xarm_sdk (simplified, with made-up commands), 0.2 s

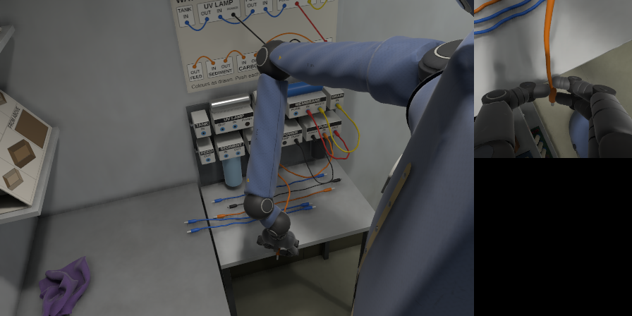R 489 -384 754, 14 -36 -92, -98 -16 -9, 3, tips 0 -15 158, 15 6 160, -15 14 160. Base. Camera 152 473 1883, 38 -70 -61, -91 -41 -9
arm.set_servo_cartesian([488.8, -383.9, 754.4, -174.3, -22.2, -83.1])
arm.set_gripper_position(18)
arm.move_thumb(0.0, -15.5, 157.8)
arm.move_index(15.2, 6.3, 160.3)
arm.move_middle(-15.2, 14.4, 160.4)
base.move(0.0, 0.0, 0.0)

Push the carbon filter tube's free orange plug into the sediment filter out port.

arm.set_servo_cartesian([500.7, -387.9, 773.2, -173.5, -12.1, -90.3])
arm.set_gripper_position(0)
arm.move_thumb(0.0, -1.6, 149.9)
arm.move_index(15.2, -6.0, 153.1)
arm.move_middle(-15.2, 1.4, 153.8)
